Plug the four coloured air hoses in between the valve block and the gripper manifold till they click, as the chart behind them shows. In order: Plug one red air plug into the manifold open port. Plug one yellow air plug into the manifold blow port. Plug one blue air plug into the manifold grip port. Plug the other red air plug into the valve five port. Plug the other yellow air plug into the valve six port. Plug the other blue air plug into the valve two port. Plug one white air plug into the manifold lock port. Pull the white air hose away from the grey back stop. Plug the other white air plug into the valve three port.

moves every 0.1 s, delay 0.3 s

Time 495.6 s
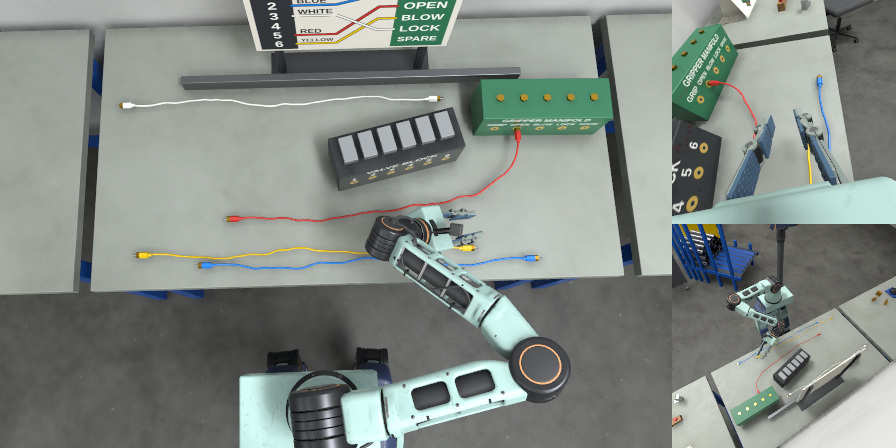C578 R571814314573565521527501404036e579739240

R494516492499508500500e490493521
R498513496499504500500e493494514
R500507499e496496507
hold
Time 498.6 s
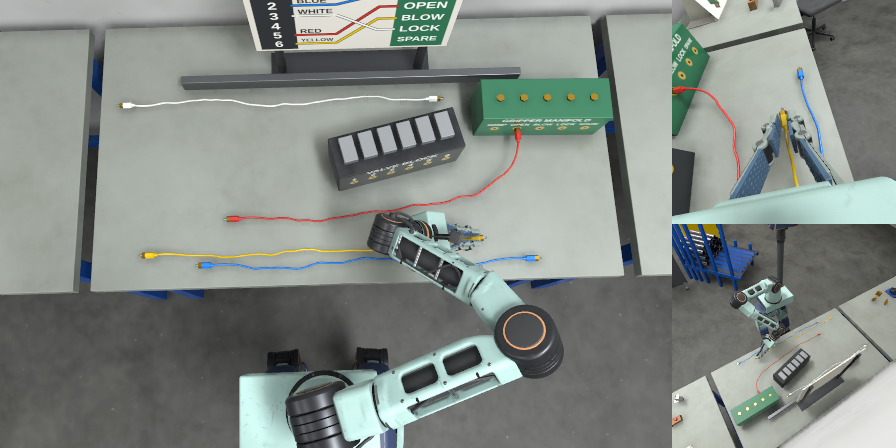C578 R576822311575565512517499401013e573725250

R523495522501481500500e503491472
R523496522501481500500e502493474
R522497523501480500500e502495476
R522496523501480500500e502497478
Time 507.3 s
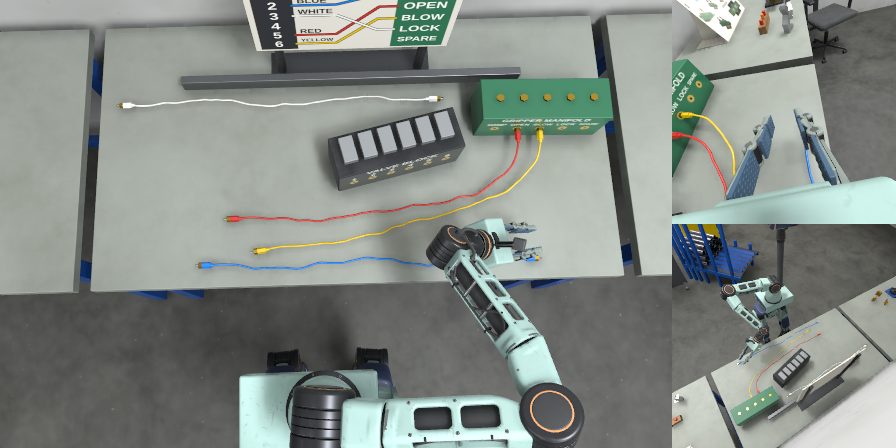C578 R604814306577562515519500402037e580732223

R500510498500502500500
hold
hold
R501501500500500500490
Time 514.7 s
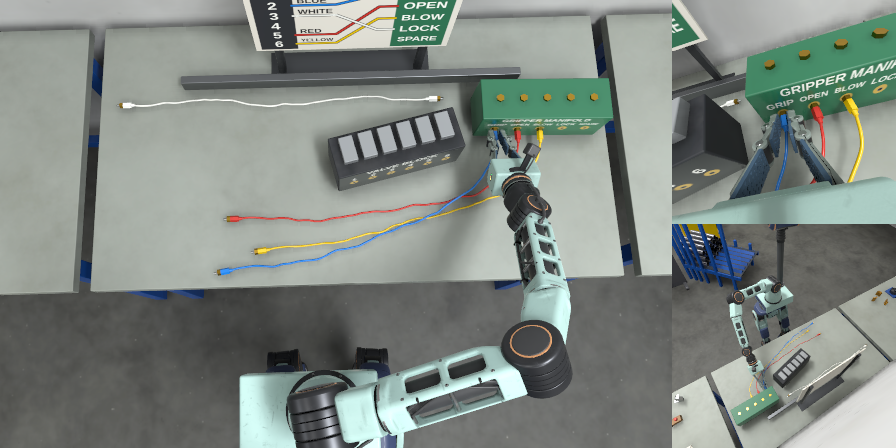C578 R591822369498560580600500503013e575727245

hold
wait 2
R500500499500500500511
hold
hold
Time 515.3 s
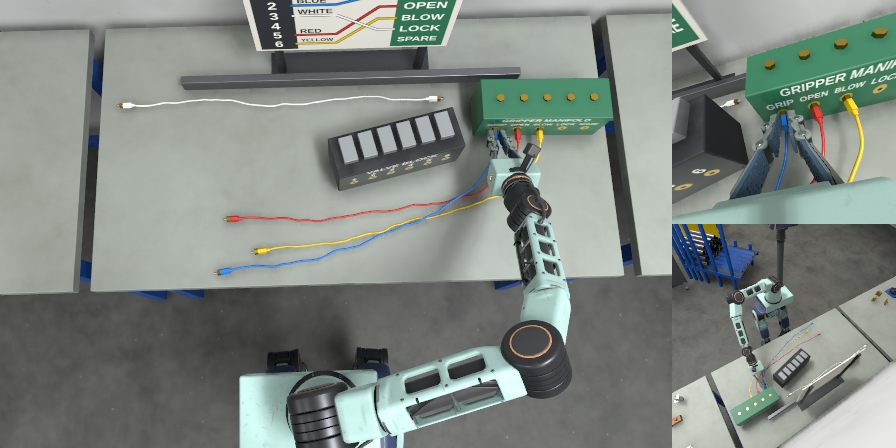C578 R591822369498560580600500503013e575727245

hold
R500496498
R500487491
R498476483500498500500
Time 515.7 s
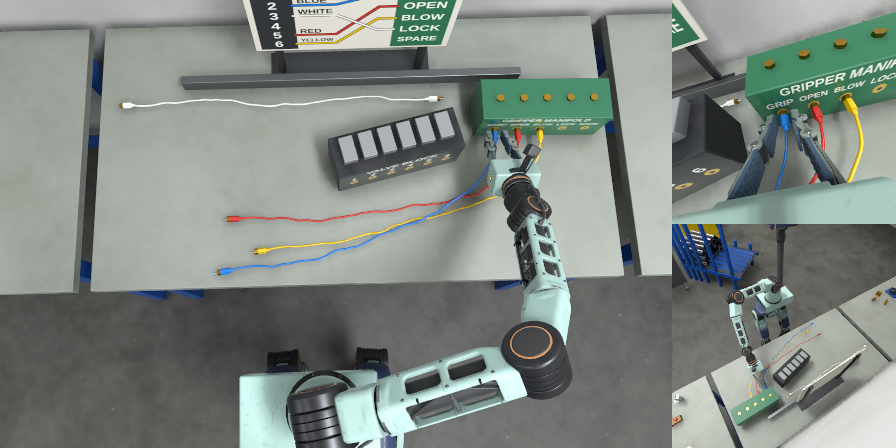C578 R591822369498560580600500503025e575727245

R493465474499495500500
R485463469499492500500
R473468467500488500500
R463476468500484500500
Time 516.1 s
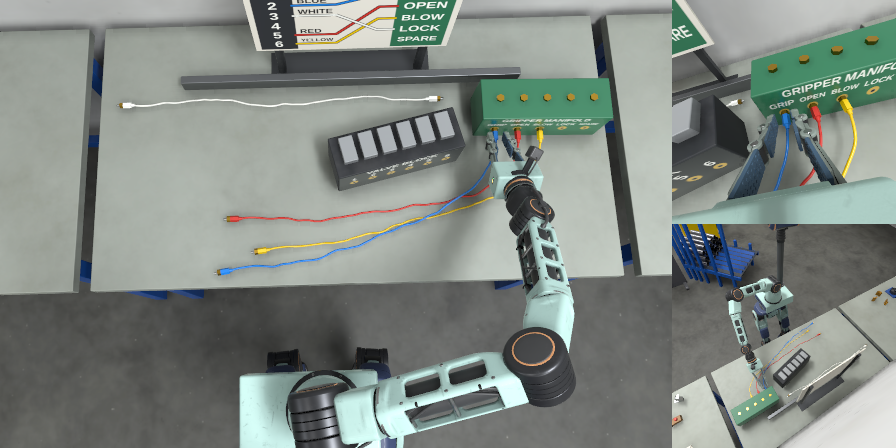C578 R591816365497560580600500504025e574722241

R456484471499482500500
R452489474499482500500
R448493476499482500500e487480496
R447496478499482500503e488484499
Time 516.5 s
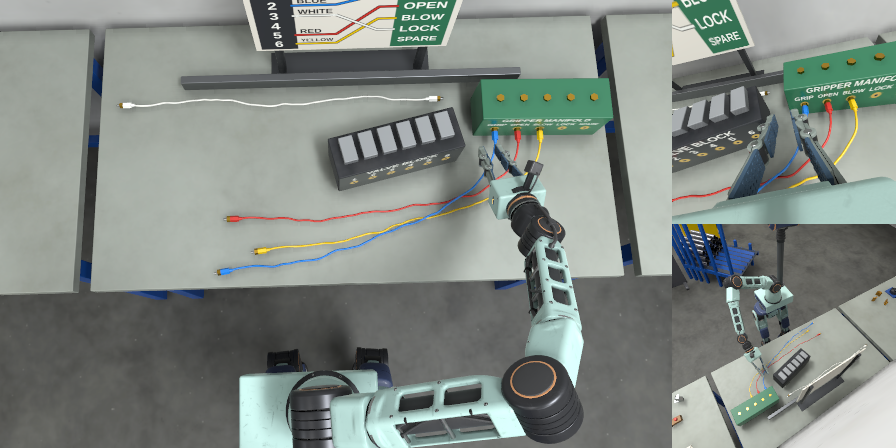C578 R580803351485561578598499520025e569707231

R446499481499482501500
R445501482499483501504
R446502484499483500500e489488510
R444503485499483500506
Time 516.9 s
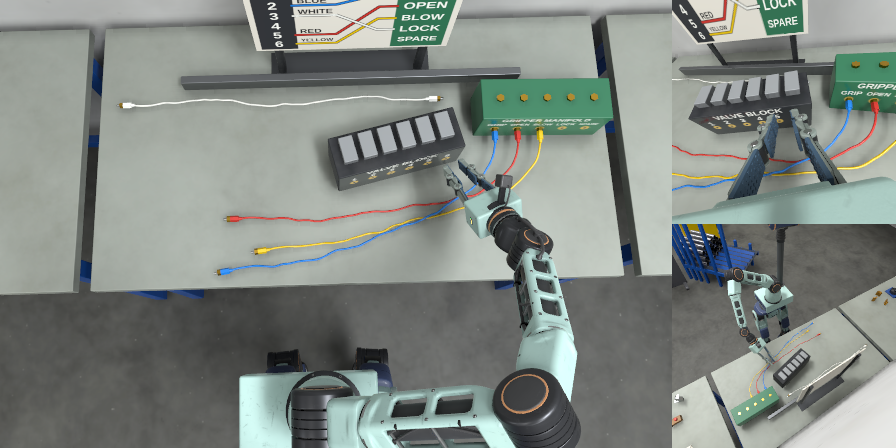C578 R559799341466562571590499544025e564698228

R445504487499484500500
R446504488499484500505
R445505489499484500500
R445506490499484500500
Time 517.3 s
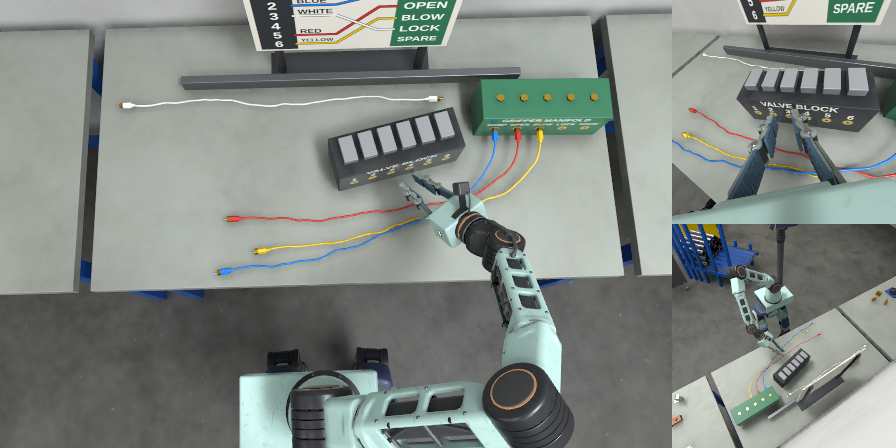C578 R535800333450563560576499564028e560694230

R445507491499484500500e490497526
R444507492499484500503
R444507494499485500500
R445507494499485500500
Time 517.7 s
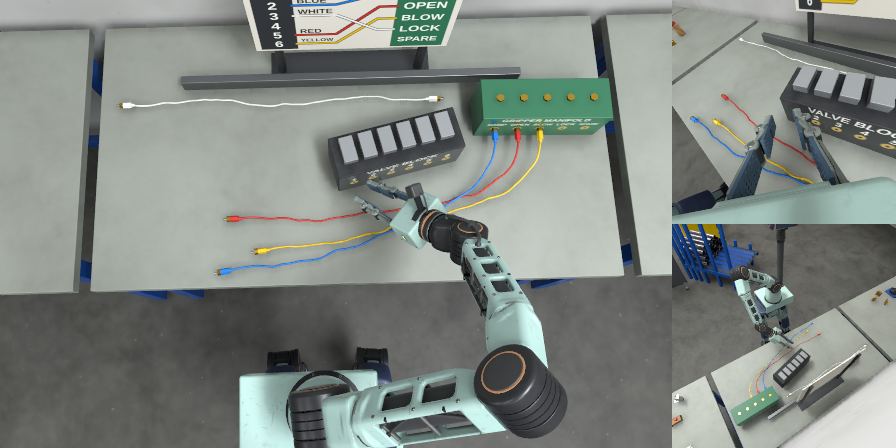C578 R512802328438563546560500580033e557693237

R446508495500485499500e484502535
R445509497500485499500e480503538
R446510499500485499500e481508538
R445511499500485499500e478510540
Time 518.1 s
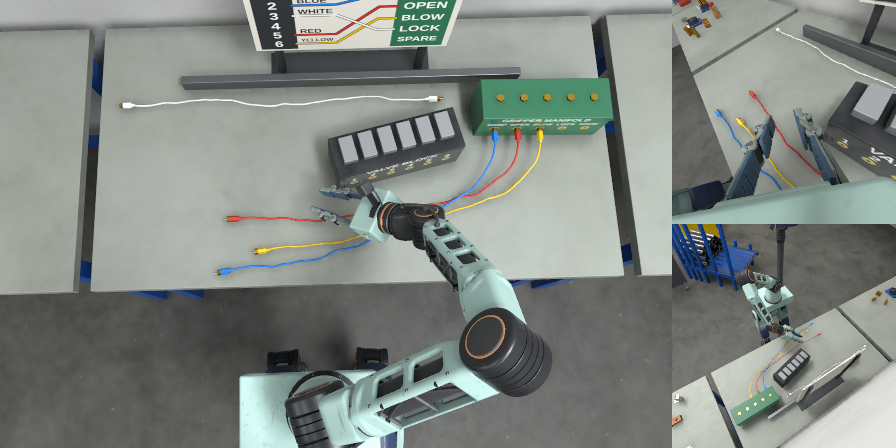C578 R488805325429564530539501592036e553693250

R445513500500485499500e471510542
R450515501500486499500e471513540
R456519502500488500500e471516538
R469520503501491500500e475515530
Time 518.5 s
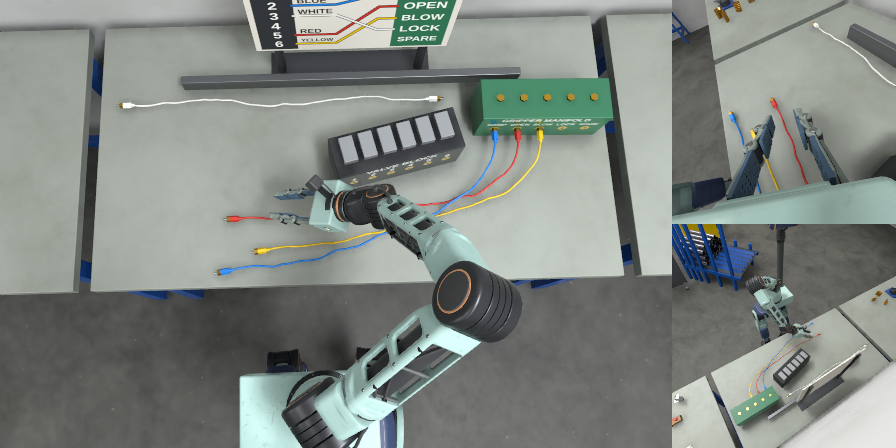C578 R464810324425565513517501599036e544696267

R482518502501495500500
R492513501
R498506500
R500502500500500499500
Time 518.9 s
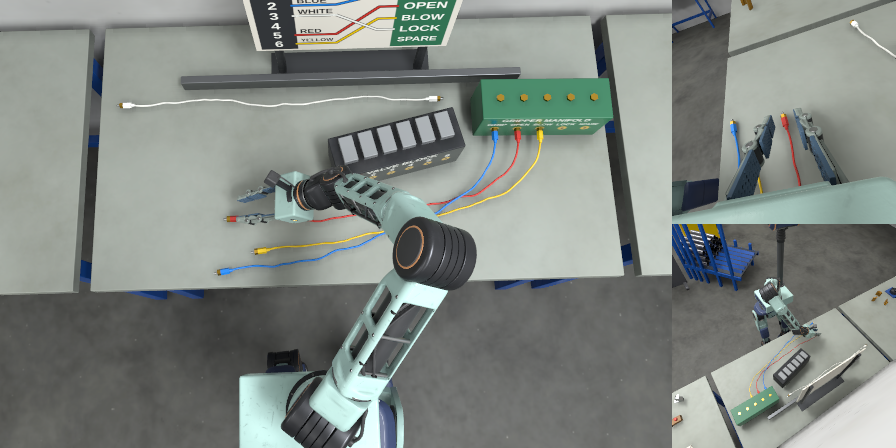C578 R445818324424565498498500600036e531702283

hold
hold
R497508497500499500491
R492516495500498500488
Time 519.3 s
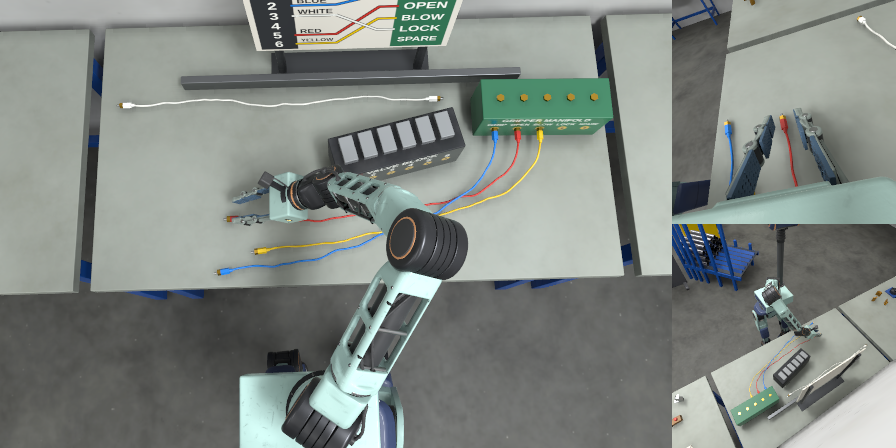C578 R443821324425566498497500600036e530705286

R491521496
R493522497500499500500
R496517498
R498510500
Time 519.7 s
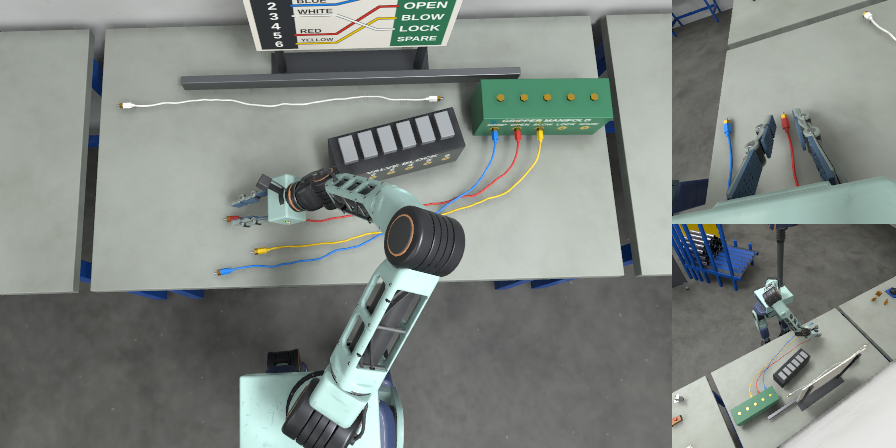C578 R442824323425566496495500600027e530708288

R500504500
hold
hold
R500499500500500500476
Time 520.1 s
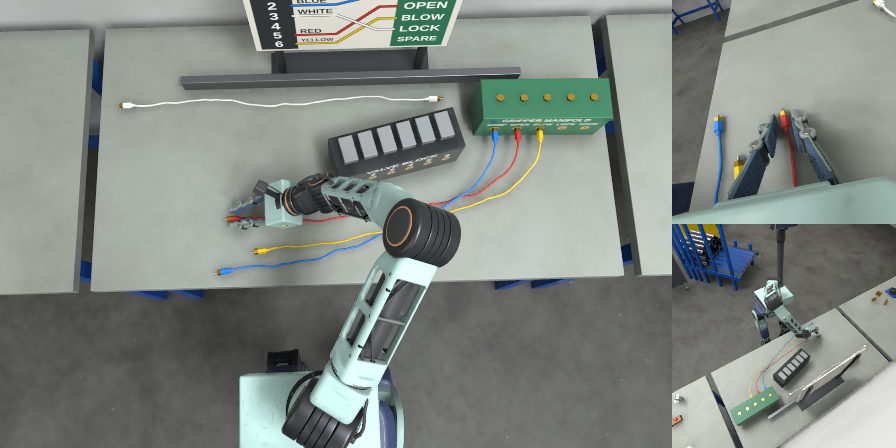C578 R440832323425566495494500600024e530714291

hold
hold
hold
hold
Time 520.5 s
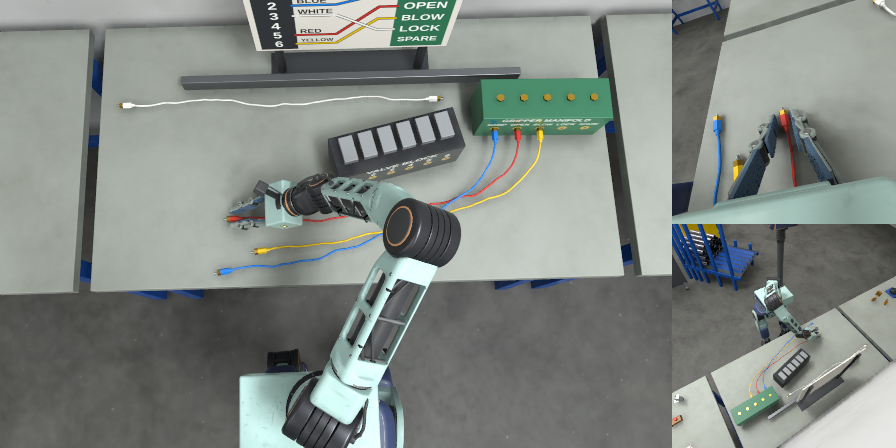C578 R440832323425566496494500600022e530714291

hold
hold
hold
R503489500500501500500
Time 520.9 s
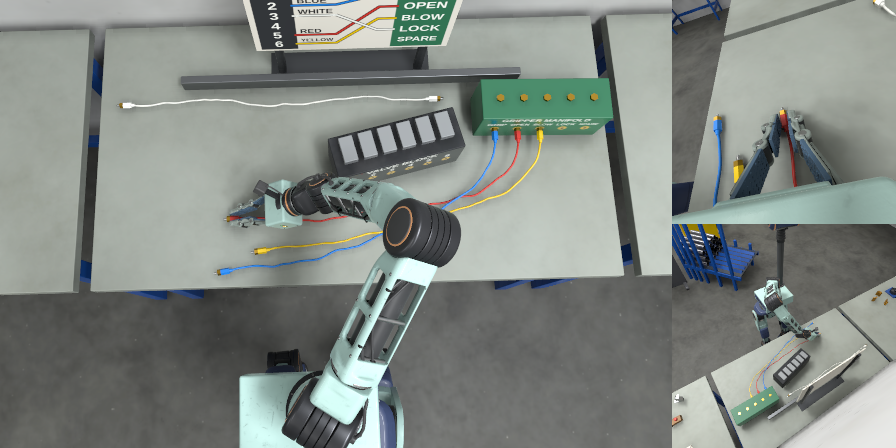C578 R440832323425566496494500600014e530714291

R509478500500503500500
R524471499500509500500
R538470499500514501500
R548476498500516502500
R553485499499517501500
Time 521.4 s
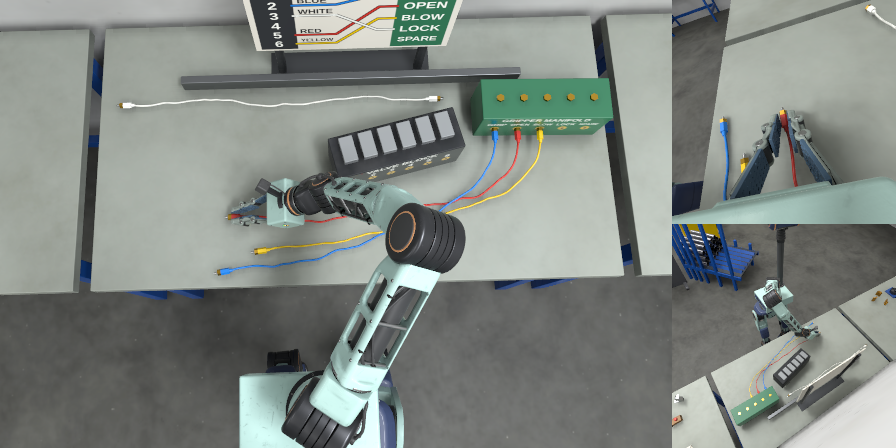C578 R443826323425566499498500600014e531710289

R555491500499518501500
R555494501500518501500e530495460
R555496502500518501500e527498461
R556498503500518500500e521498463
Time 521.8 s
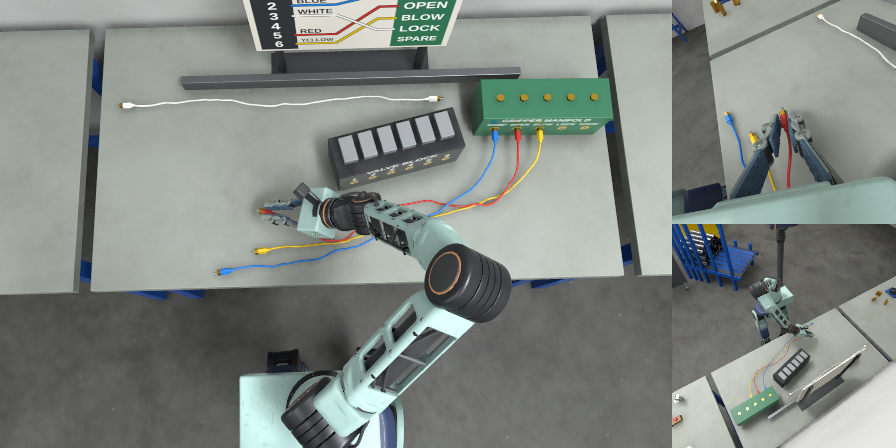C578 R464817322426565517523501597014e543700271

R557499505500518500500e518499464
R556500505500518500500
R556501506500518499500
R556500507500518499500
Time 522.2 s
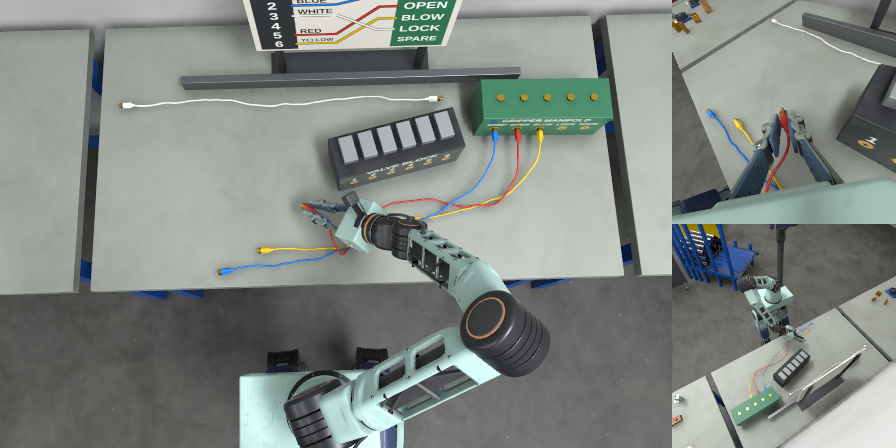C578 R487815323433565537549501587014e555698254

R555500509501518500500
R557500510501519500500
R556500511500519500500
R554501513500518499500e511509480
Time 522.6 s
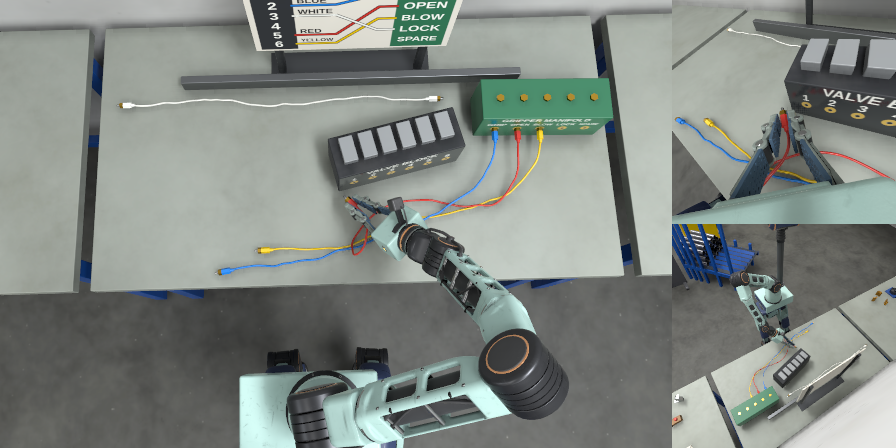C578 R511815326446565553570500571014e560698241

R554502515500519499500
R553503516501519500500
R545507518501516500500
R536512519500514500500
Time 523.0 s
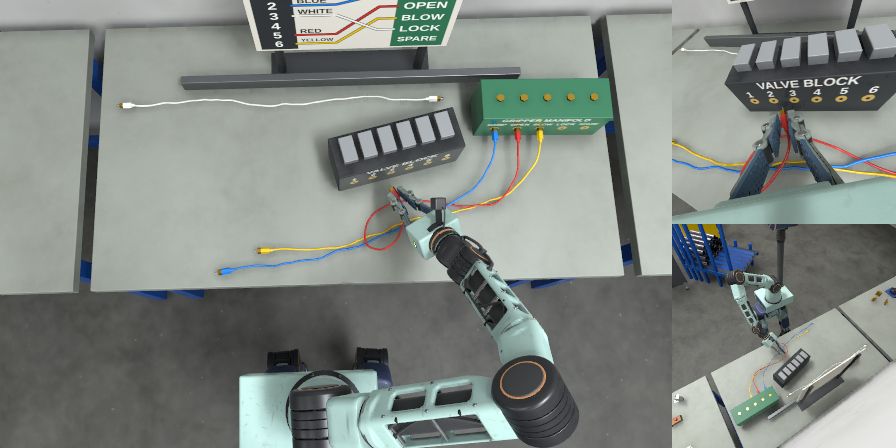C578 R535815332462565566587500549014e565700232

R521514516500509500500
R509512510500505500500
R503507505
hold
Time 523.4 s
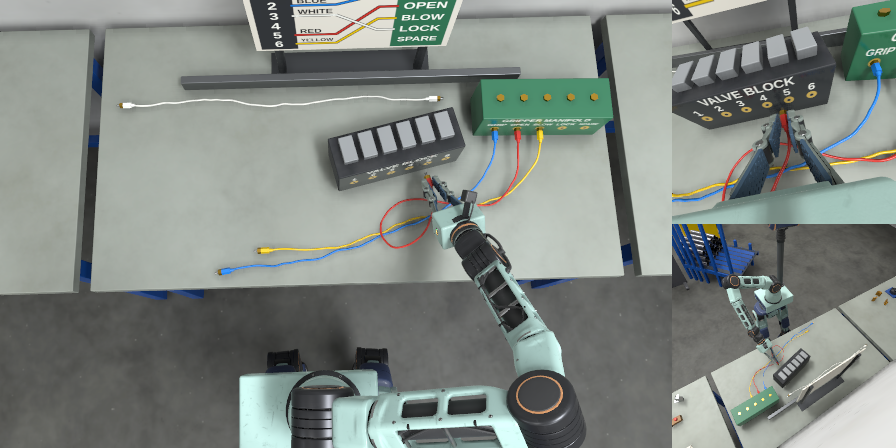C578 R553819340478564573596501529014e571710227

hold
hold
hold
hold
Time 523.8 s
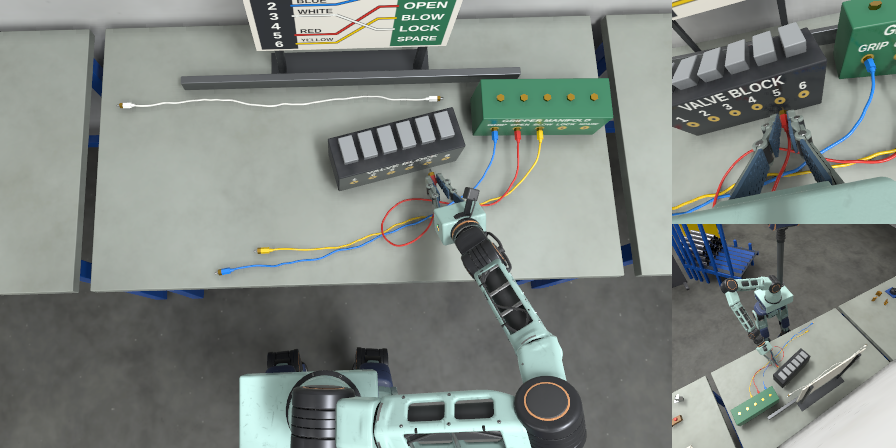C578 R554821341480564574596500526014e576718224

R499500501
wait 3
R499500503
R498499506
R498499506500499499500
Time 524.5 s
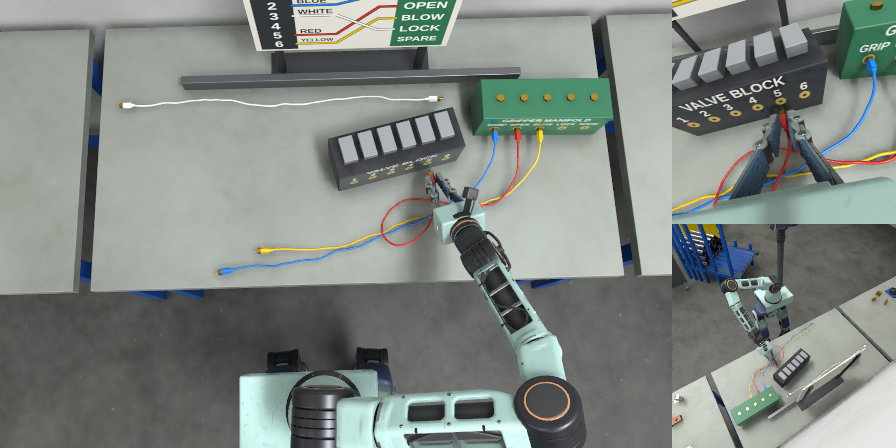C578 R554821342479564574596500527014e576719225

R499499505
R499500506499500500500
R498500507
R498499508500500500500
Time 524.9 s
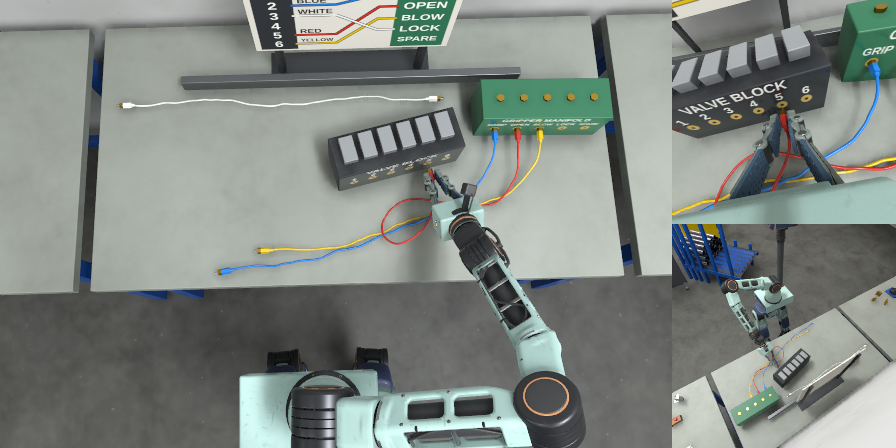C578 R553821344479564574596500527014e576719226

R497499509
R496498511
R496498512
R496498512
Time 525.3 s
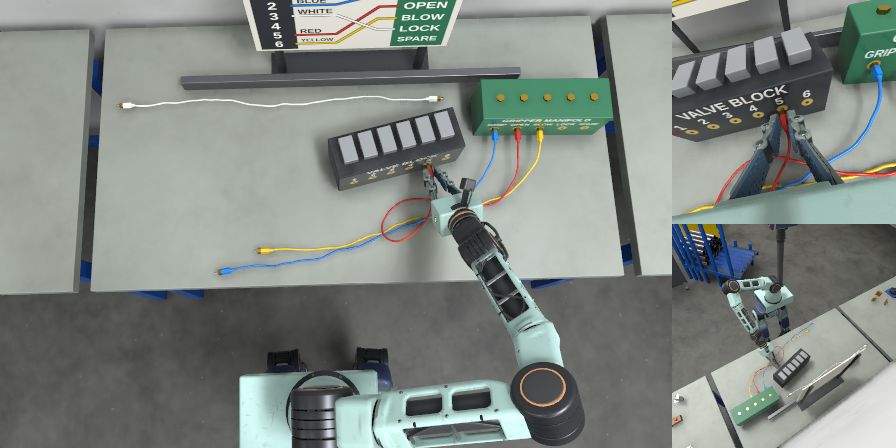C578 R553821346479565573596500527014e575717230

hold
hold
hold
R498499504
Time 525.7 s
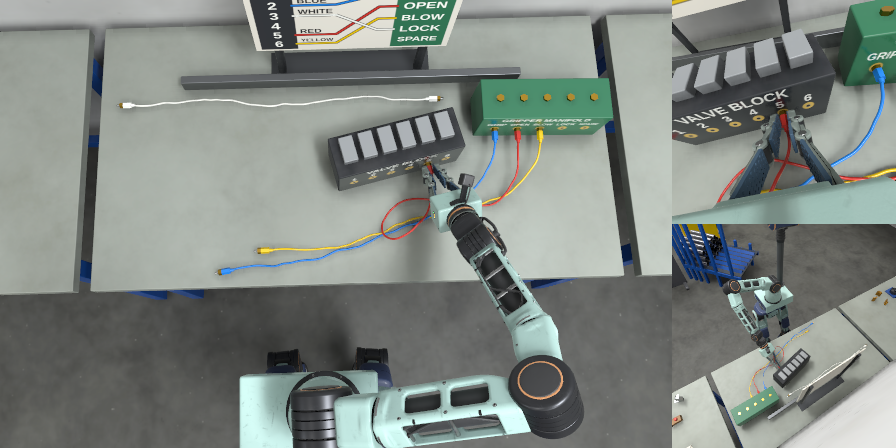C578 R552821347480566572596500527014e574716232

R499499501
R500499499
R500499498
hold
hold
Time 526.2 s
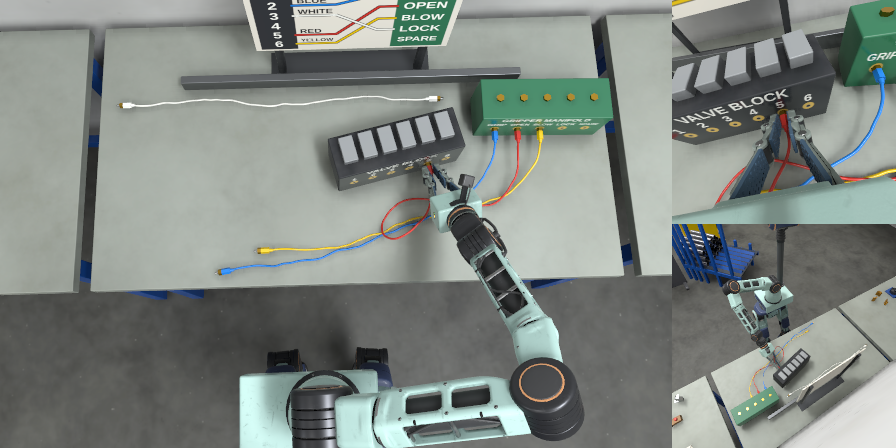C578 R552821347480566573596500527014e574717231

R500500500500500500500
hold
hold
hold
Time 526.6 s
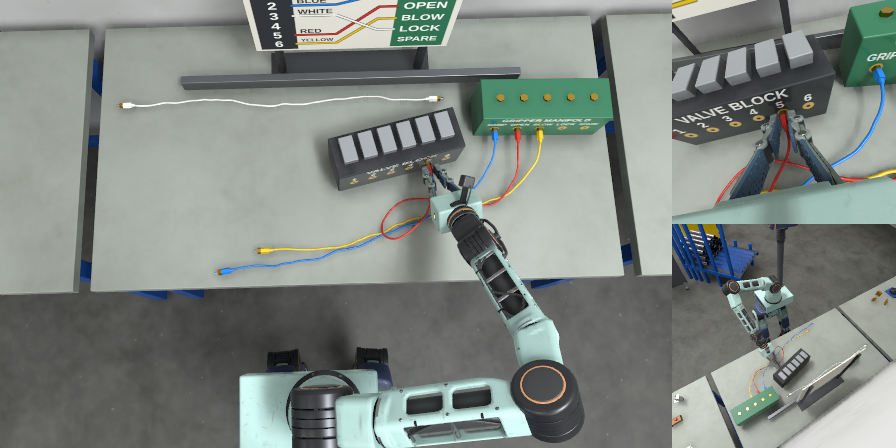C578 R552821347479565573596500527014e575718230

R500500499500500500511
hold
hold
hold
R501496498
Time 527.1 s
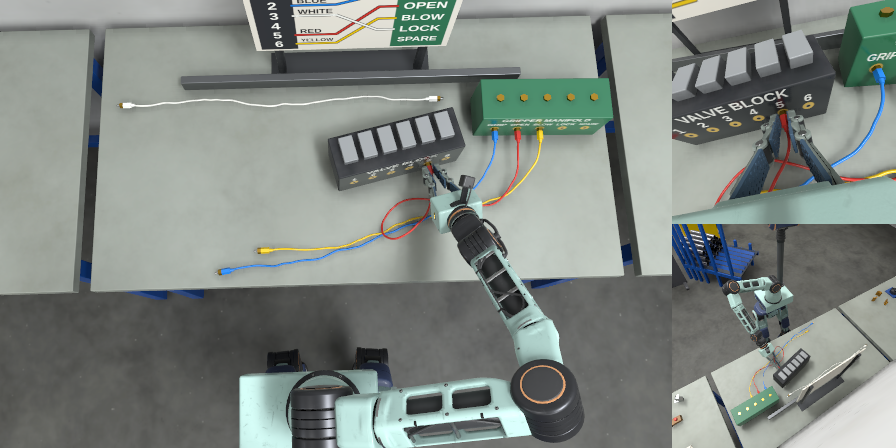C578 R552821347479565573596500527015e575718230

R502486492
R499478484500498500500
R488474477500493499500
R475476476500487499500
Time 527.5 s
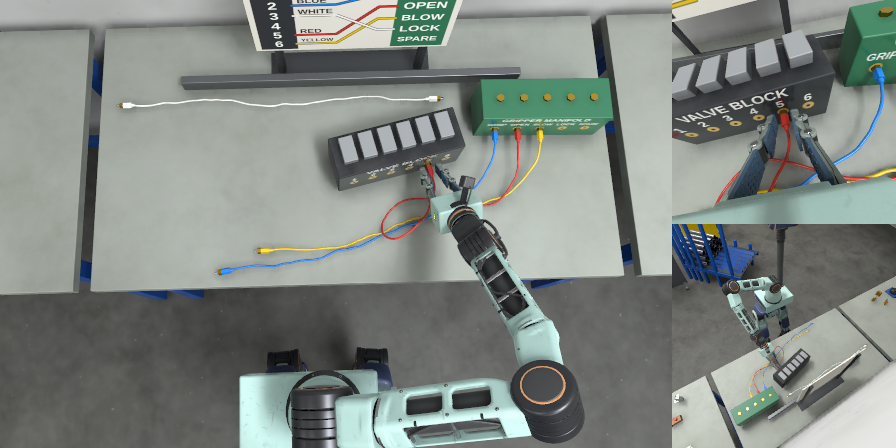C578 R553821347479565573596500527025e574717230

R464488478499483500500
R458499482499482500500
R454505484499481500500
R452506484499480499504
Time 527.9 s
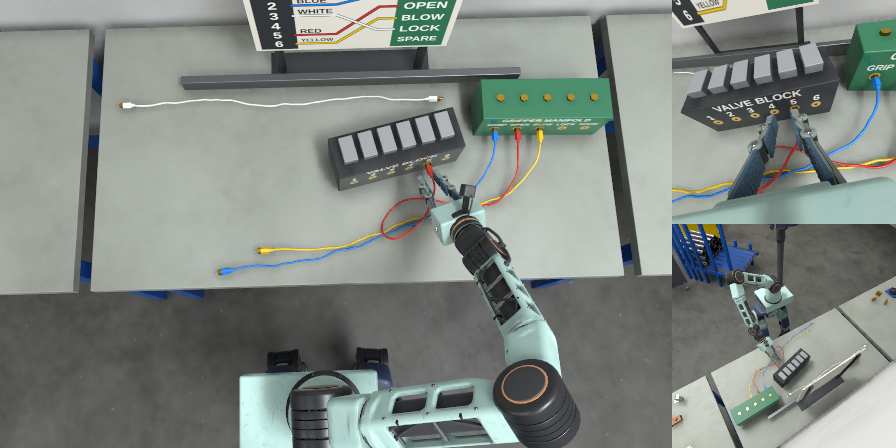C578 R548810338473565571593499536025e563698231

R454506485499481499500
R454505485499481500503
R453505484498480500500e493499518
R454504484498481499503e492499518
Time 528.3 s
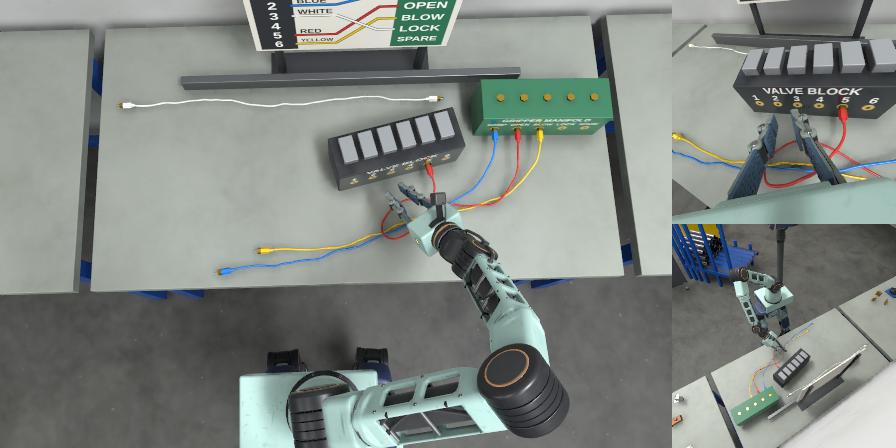C578 R529811330455566560580499560028e558694237

R454503484499481500500e490498519
R453502483499481500500
R454502483499481500500
R454501483499481499500
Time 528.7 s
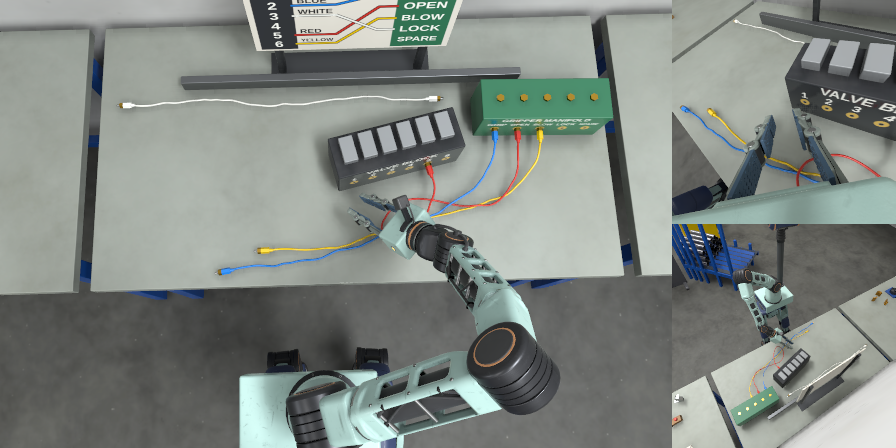C578 R509813323441567544560499580034e555693244

R454500483499481499500
R454499483500481499503
R455500483500481500500
R458504483499482500500
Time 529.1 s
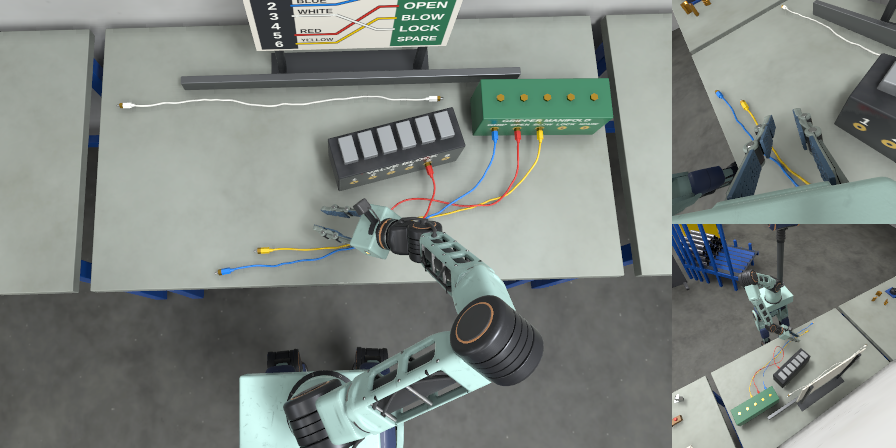C578 R489814316432568525535500594034e549692253

R464509485499484499500
R472513489500488500500
R484515494501493500500
R494513498500497500500
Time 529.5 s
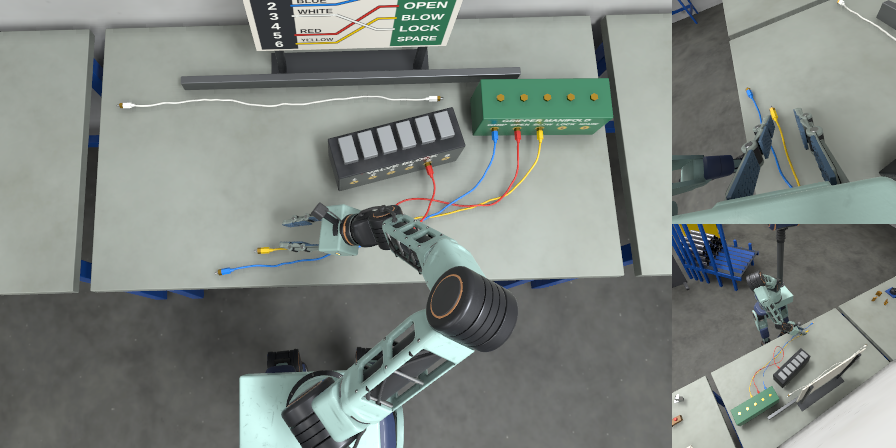C578 R470815308428569505507500600037e542692263

R499507499
hold
hold
R500500500
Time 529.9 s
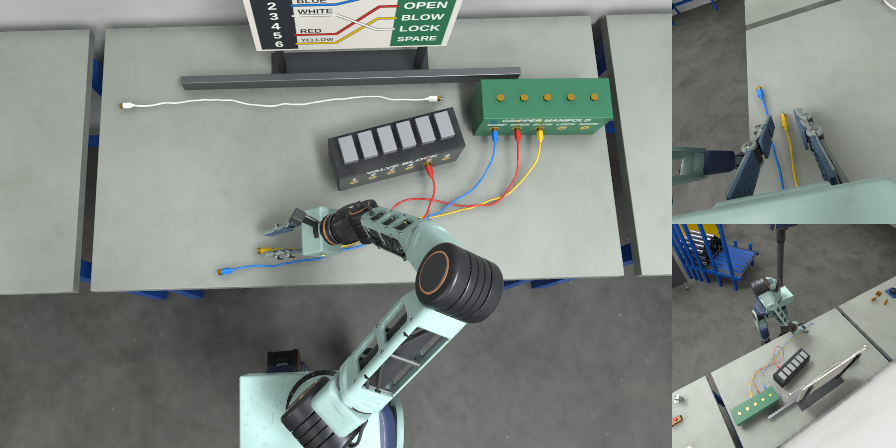C578 R462820305428569496495500600037e540697271

R498503499500500500490
R495510497
R492518496500499500488
R492522497
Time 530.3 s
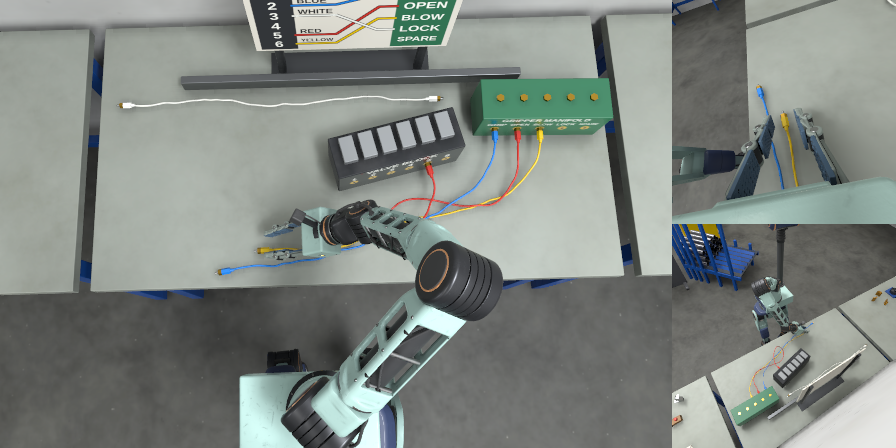C578 R462821305428569496495500600037e540697272

R494521499
R497515499
R499508500
hold
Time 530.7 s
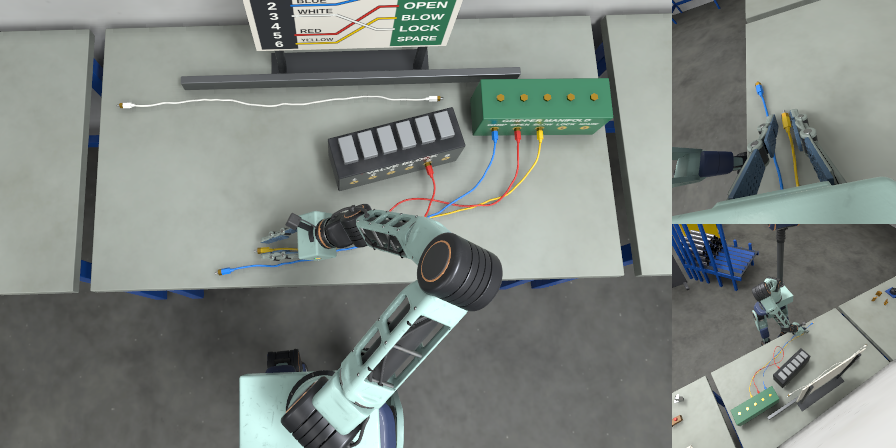C578 R459827304428569495494500600024e542703276

R500501500
R500500500500500500476
hold
hold
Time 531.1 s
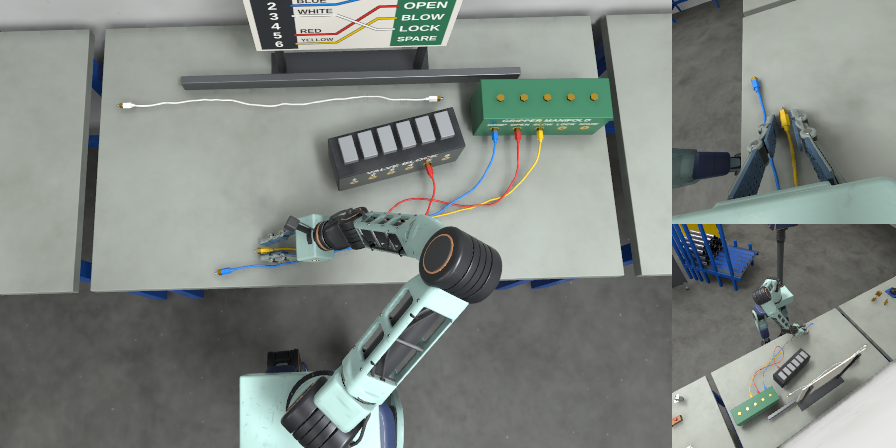C578 R458832303428569495494500600024e543707278

hold
hold
hold
hold
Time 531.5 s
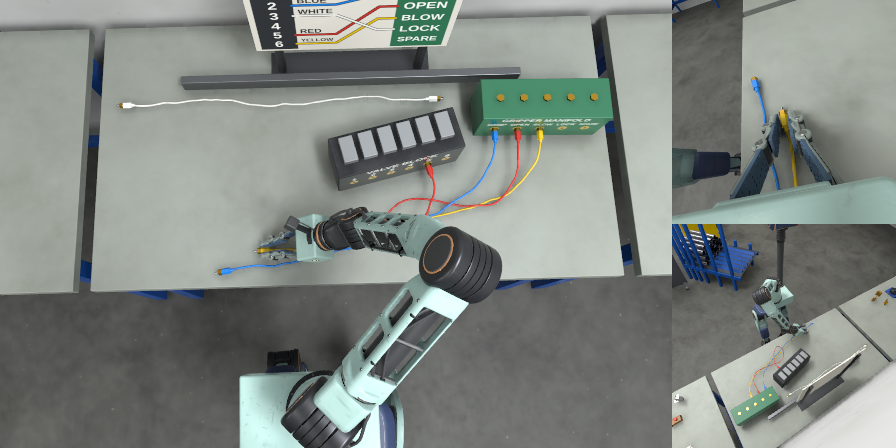C578 R458832303428569495494500600014e543707278

hold
R503489501500502500500e502491491
R509478503500504500500e502480482
R523471508500509500500e505474471
R536470514500514501500
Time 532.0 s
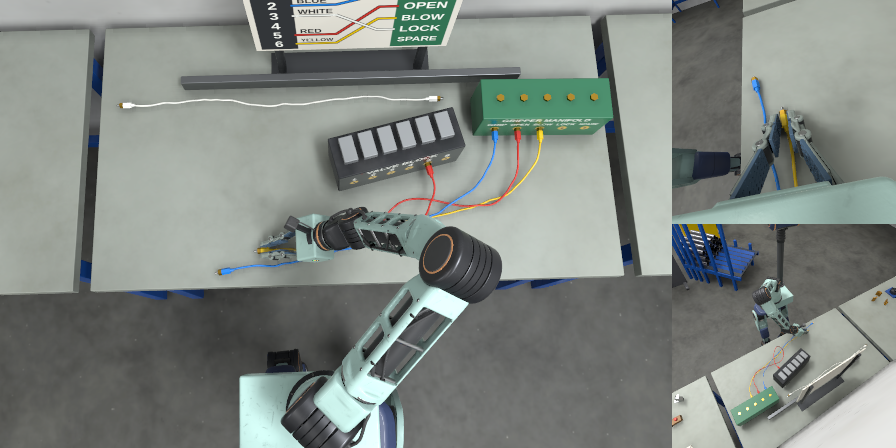C578 R458832303428569495494500600014e543707278

R546475518500517502500
R550482518500518502500
R552488519500518501500
R553491520500519500500
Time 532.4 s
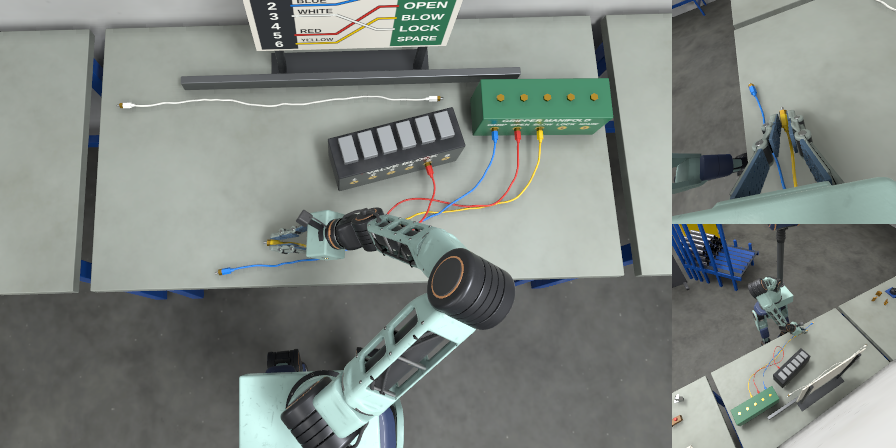C578 R467821307428570505507500600014e545697267

R553493519500518501500
R554494519500518500500
R552495519500518500500e509500482
R552496519500518500500e510502483
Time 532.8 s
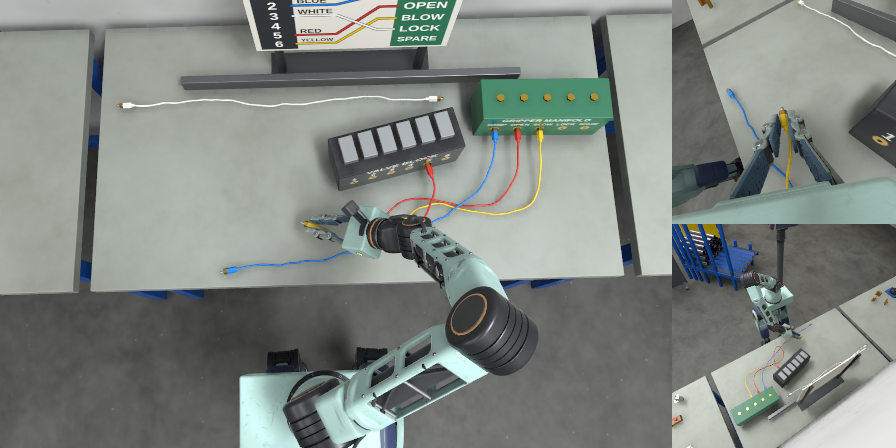C578 R489815315431569524533501594014e549692253

R554497519501518500500
R554497518501518500500
R552497517500517500500
R553497517500517499500
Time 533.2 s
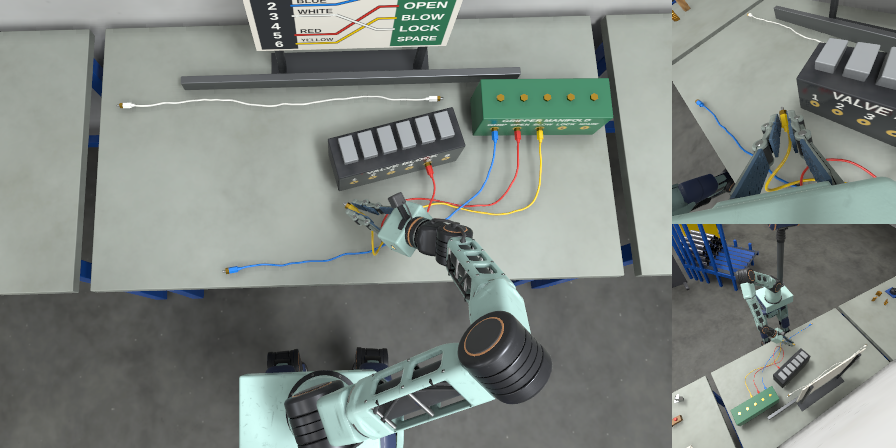C578 R512812323440568541557501582014e553692246

R553499518500518499500
R553500517500519499500
R553503517501519499500
R550506517501519499500e513513494
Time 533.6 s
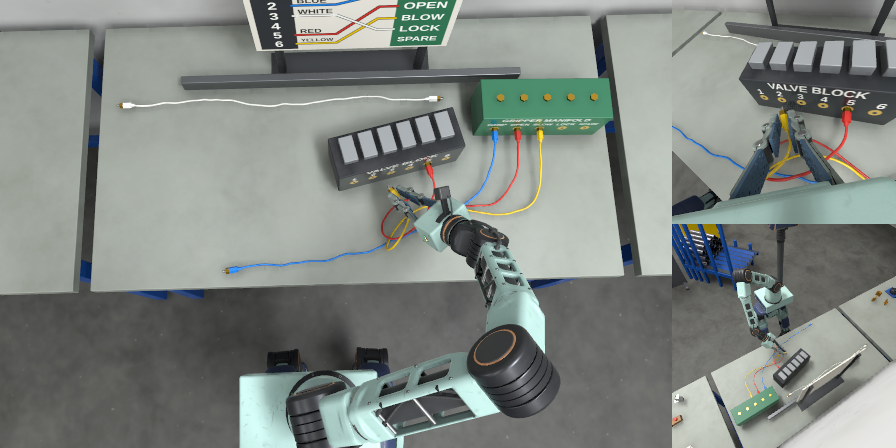C578 R535811331452568555576501565014e556693242

R541514516500517499500e517518496
R527521514500514500500e518522498
R513522511500509500500e516522499
R503517507500504499500
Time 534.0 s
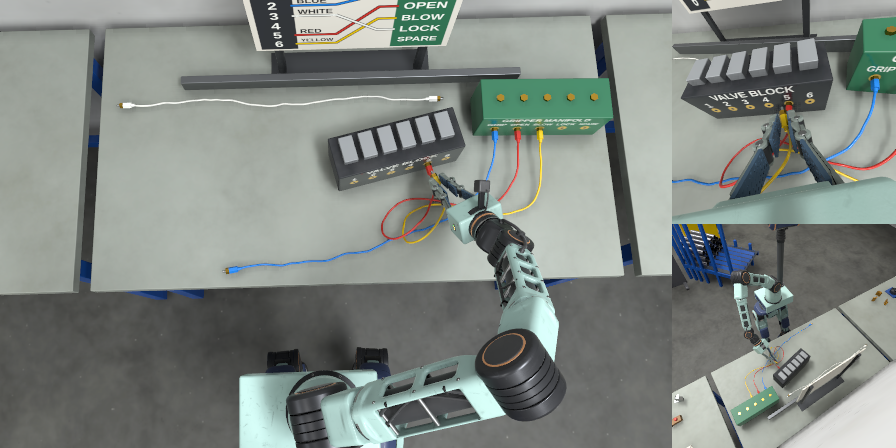C578 R558812339470568567591500541014e559697241

R499508504
hold
R499500500
hold
